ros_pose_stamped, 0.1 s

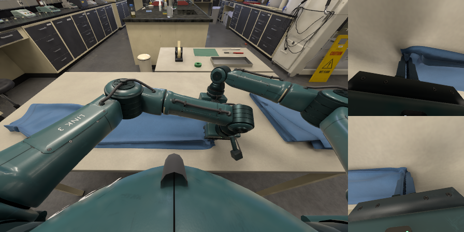R 484 -158 22, -20 10 -97, 0 -99 -10, 3. L 368 -157 18, 29 8 -96, 0 100 8, 5. Base. Head 0 48. Camera 107 0 451, 67 0 -74, 0 -100 0
right_pose: {position: {x: 0.4837, y: -0.1584, z: 0.0220}, orientation: {x: -0.994, y: -0.003, z: 0.099, w: 0.051}}
right_gripper: {position: 0.0034}
left_pose: {position: {x: 0.3679, y: -0.1574, z: 0.0183}, orientation: {x: 0.007, y: 0.989, z: 0.040, w: 0.144}}
left_gripper: {position: 0.0049}
base: {forward: 0.0000, left: 0.0000, turn_left: 0.000}
head: {pan: 0.001, tilt: 0.838}

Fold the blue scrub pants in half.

right_pose: {position: {x: 0.4836, y: -0.1597, z: 0.0196}, orientation: {x: -0.994, y: -0.002, z: 0.100, w: 0.048}}
right_gripper: {position: 0.0000}
left_pose: {position: {x: 0.3679, y: -0.1561, z: 0.0169}, orientation: {x: 0.007, y: 0.989, z: 0.042, w: 0.141}}
left_gripper: {position: 0.0066}
base: {forward: 0.0000, left: -0.0001, turn_left: 0.000}
